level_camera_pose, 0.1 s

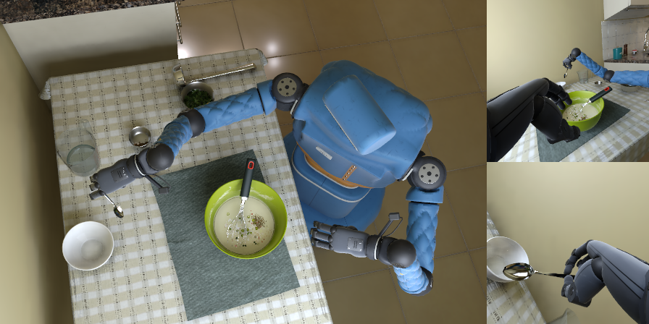R -297 1433 494, -56 83 9, -72 -43 -54, 0, tips 17 36 108, 24 52 109, 6 44 65, -13 42 57. L 341 1423 395, -34 81 47, 94 34 9, 47, tips 17 -15 124, 26 -78 125, 6 -79 125, -15 -79 121. Camera 1658, 7 92 38, 100 -8 0
R426858374444583509428457446000t500500500i500500500m500500500r500500500 L585856349466581547594534509047t500500500i500500500m500500500r500500500

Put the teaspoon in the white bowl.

R417866369448585508424458452000t502505497i500497498m500500501r500500501 L585856349466581547594534509046
